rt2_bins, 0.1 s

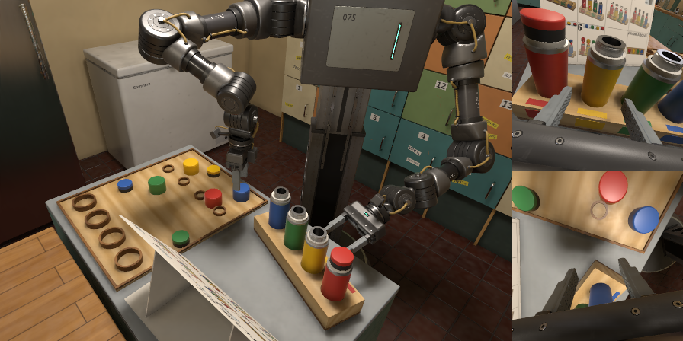R 360 -330 936, 0 0 -100, -99 16 0, 61. L 518 -53 880, 51 -77 -37, -83 -55 0, 74. Base. Camera 1185 -211 1550, -82 -7 -57, -11 99 3

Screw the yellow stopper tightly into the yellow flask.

0 115 117 118 128 128 153 115 128 128 128 128 128 128 83 128 128 128
